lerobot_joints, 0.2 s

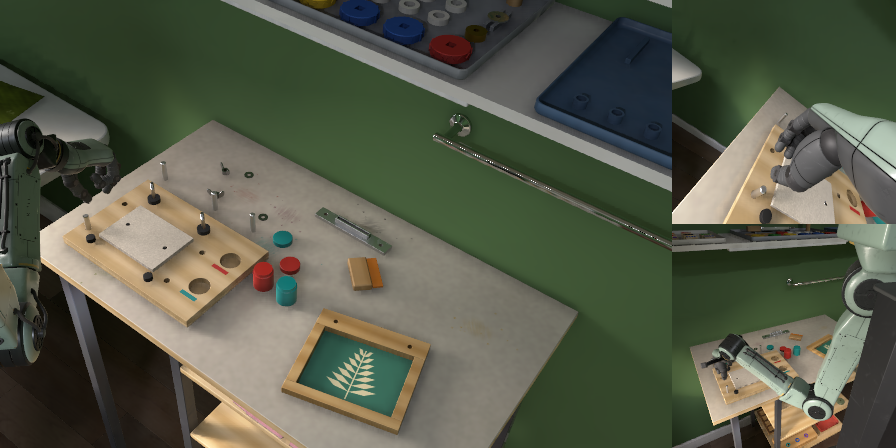R joints -58 4 118 -27 -90 36, 412 374 105, 8 3 -100, 97 24 8, 22, tips 19 35 149, 31 76 150, 8 77 150, -13 48 80. Torso joints 780. Base. Camera 19 -813 1148, 48 54 -69, 77 -63 5
{"j1.pos": -57.9, "j2.pos": 4.3, "j3.pos": 118.3, "j4.pos": -27.2, "j5.pos": -89.7, "j6.pos": 35.9, "grip.pos": 19, "thumb_x.pos": 19.4, "thumb_y.pos": 35.1, "thumb_z.pos": 149.0, "index_x.pos": 31.2, "index_y.pos": 76.4, "index_z.pos": 149.7, "middle_x.pos": 8.5, "middle_y.pos": 76.7, "middle_z.pos": 150.1, "ring_x.pos": -13.4, "ring_y.pos": 48.4, "ring_z.pos": 79.9, "t1.pos": 780.0, "forward.pos": 0.0, "left.pos": 0.0, "turn_left.pos": 0.0}

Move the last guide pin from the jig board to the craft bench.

{"j1.pos": -60.7, "j2.pos": 1.1, "j3.pos": 120.6, "j4.pos": -28.3, "j5.pos": -90.6, "j6.pos": 38.2, "grip.pos": 20, "thumb_x.pos": 19.5, "thumb_y.pos": 35.5, "thumb_z.pos": 148.6, "index_x.pos": 31.2, "index_y.pos": 77.2, "index_z.pos": 149.8, "middle_x.pos": 8.5, "middle_y.pos": 76.7, "middle_z.pos": 149.9, "ring_x.pos": -13.4, "ring_y.pos": 48.4, "ring_z.pos": 80.0, "t1.pos": 780.0, "forward.pos": 0.0, "left.pos": 0.0, "turn_left.pos": 0.0}
